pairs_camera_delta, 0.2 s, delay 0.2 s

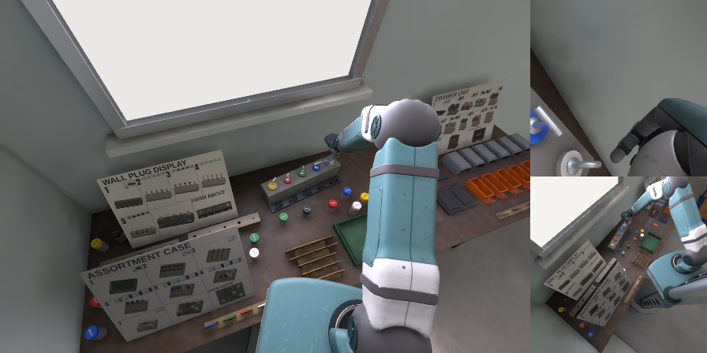R 290 -99 990, 35 44 83, -32 -77 55, 14, tips 15 26 124, 15 67 126, 6 44 75. Base. Camera 910, 0 -58 -82

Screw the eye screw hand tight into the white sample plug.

position x=-5 y=+5 z=+20 rotation rx=+0.8 ry=+0.1 rz=-3.8 grip=-5 thumb thumb_x=+0 thumb_y=+3 thumb_z=+0 index index_x=+0 index_y=-4 index_z=+0 middle middle_x=+0 middle_y=+0 middle_z=-3 | base forward=+0 left=+0 turn_left=+0.0
